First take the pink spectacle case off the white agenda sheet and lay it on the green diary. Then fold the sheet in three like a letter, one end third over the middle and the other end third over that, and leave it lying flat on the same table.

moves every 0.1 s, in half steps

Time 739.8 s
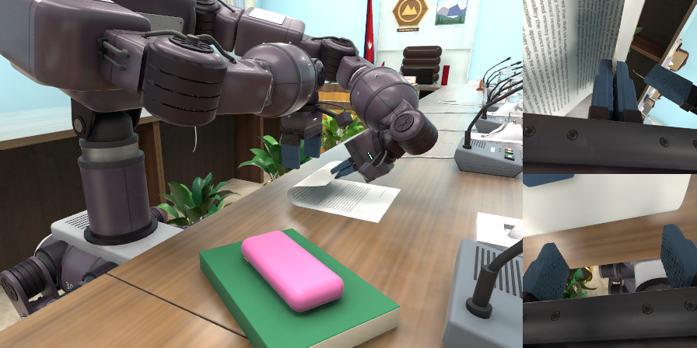C517 R520553446500600501447500415094e473505373 L539559443430557543452418530002e547499500

hold
R500500500
R502510499 L498502501499500498500
R503532498500498500500 L495504504498498497500
R503548498500496500500 L496508505496498495500
R502548499 L496512505498498494500
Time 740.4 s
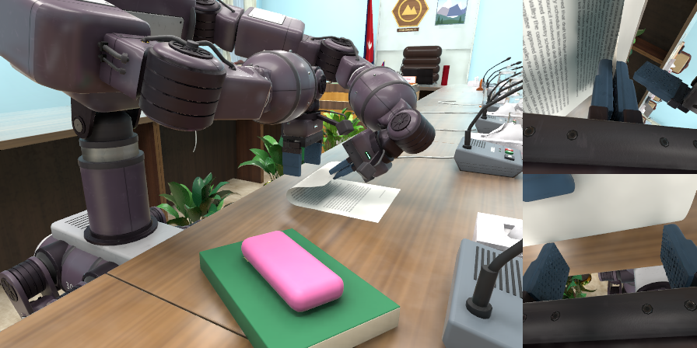C517 R521558445499600501448500415094e472507374 L539559444431559542450419531002e548499502

R500538500e492524506 L497514502498498494500
R498532501 L498514501
R497532502 L500514500498500497500
R497532502 L499514498498500497500
R497532502 L500512500498500497500
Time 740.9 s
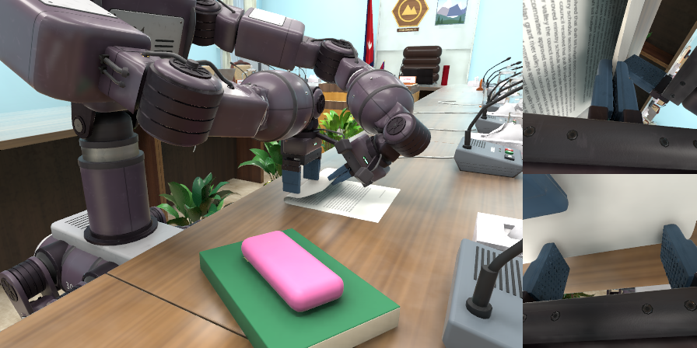C517 R520567446500600501448500415094e471512375 L538563444433562540447422532002e548500503

R498530501 L500512500498500497500
R498526501 L500512500498500497517
hold
hold
hold
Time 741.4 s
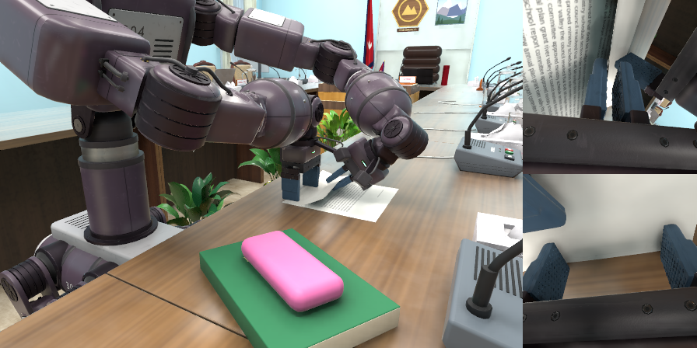C517 R520571446500600501448501415094e470514376 L538565444434564540446423533017e547501503

hold
hold
hold
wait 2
L525486486498500497503
L546472477497500492505
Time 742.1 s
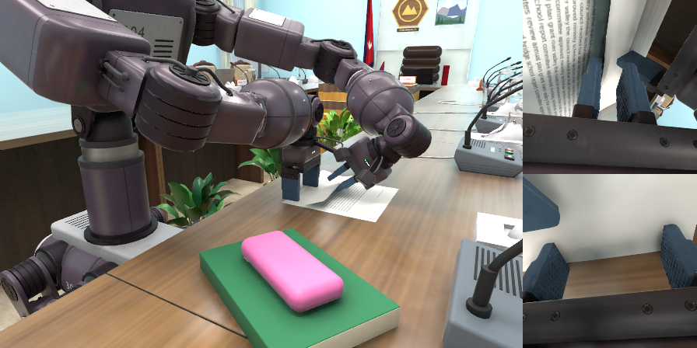C517 R520571446500600501448501415094e470514376 L539565444434564539445423533019e547501502

L559460492491500485500
R497504502 L558458526489500479500e520448543
R499480506 L560452565482500471500e525434592
R504454515 L556450588478500464504e518428625
R523452546 L543458598473500458500e506430645
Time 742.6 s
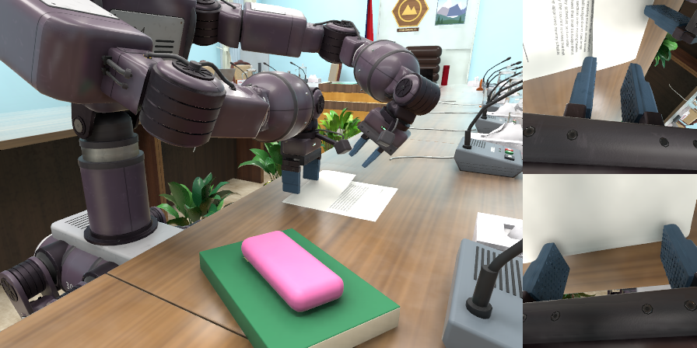C517 R521565448500600501448501415094e471512376 L556552455453584528428445543028e552487517

R535476574 L527474598471500452508
R533510573 L509494594470500448500
R527530548 L501500590467500444507
R513540523 L490498586465500441500
R503540508 L485496582465500441504
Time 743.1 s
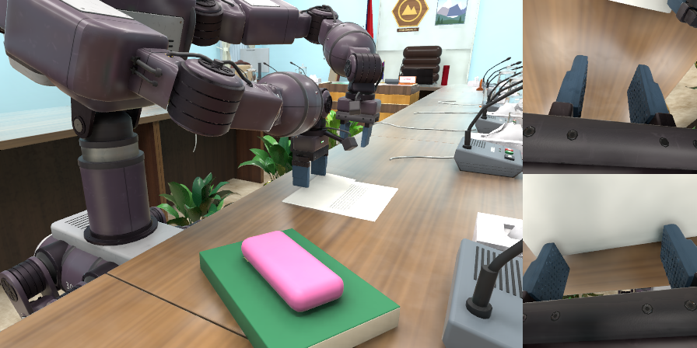C517 R527569461499600500448500415094e477512391 L557550479500600500414500552047e545473555

R500530500 L478502573467500447500
L474506561471500452500
R499510496500506500500 L472510549473502455500
R501510492500516500500 L472510539475502458500
R502510486500524500500 L470510533475502461500e459506549
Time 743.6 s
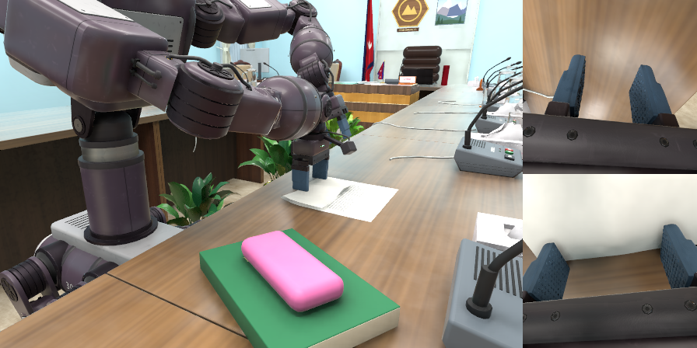C517 R528571460500600500443501418094e477513391 L549551493539589476424546546047e531466577

R501510482501530502500 L466512528476502463500e463520544
R503510478501540502500e486520488 L462514527478500464500e467530538
R505510474500548500500e483522488 L463512524479500463500e472532532
R504510472500552500500 L460514523479500463500
R504510472500554500500 L455512517477502460500
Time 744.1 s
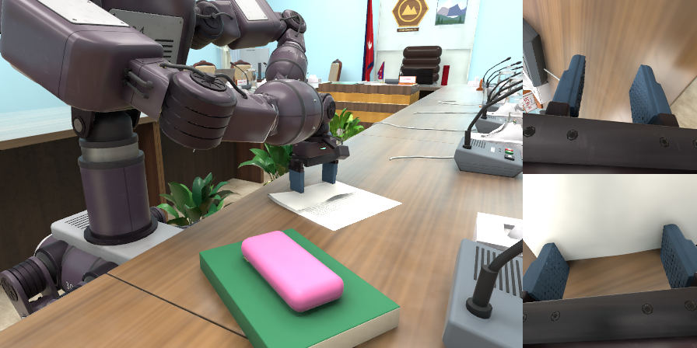C517 R529571455500600501417501445093e474516389 L539555499564566461444575535047e523473586

R504510472500556500500 L449512512474502460500
R505510471500560500500 L436514506476502463500
R504508469500570500500 L412524497482500471500
R504510466500578500500 L388530483487500477500
R504510466500582500500e477530490 L378532470490500480500e450650494
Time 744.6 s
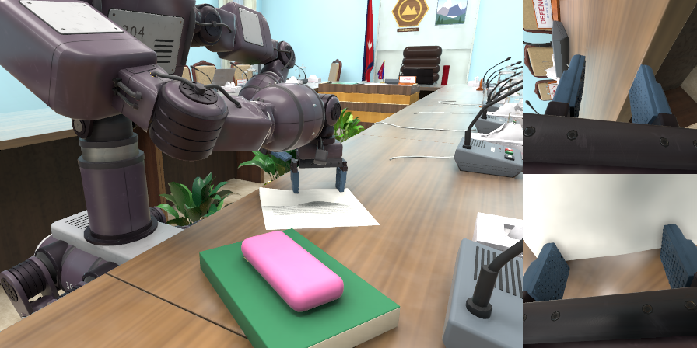C517 R530571448501600500400501500094e471519386 L517560499578539451467592521047e515497590

R506510468500584500500 L381532458491500485500e440650481
R505510471500584500500 L388532443494500489500e433650466
R505510474500584500500 L397528425e431646450
R504510476500584500500 L412526406501500502500e438638426
R504510476500584500500 L435520406502500506500e452614421
